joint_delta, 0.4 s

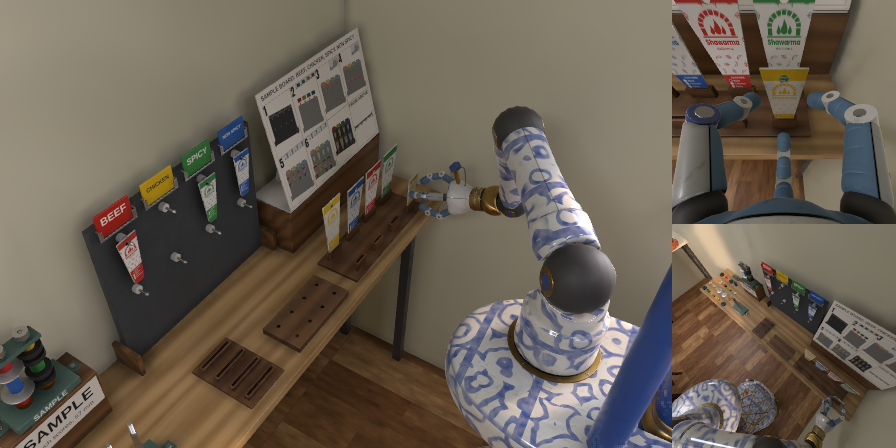R joints 52 73 -16 90 -59 -75 144, 502 -434 76, 95 -4 -31, -19 -86 -48, 60, tips 0 -38 147, 33 19 147, -33 19 146. Torso joints 593. Base. Camera 38 791 1088, 39 -65 -65, -86 -51 0

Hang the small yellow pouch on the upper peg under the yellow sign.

R494502505489505511506499t500500500i500500500m500500500 B500500500
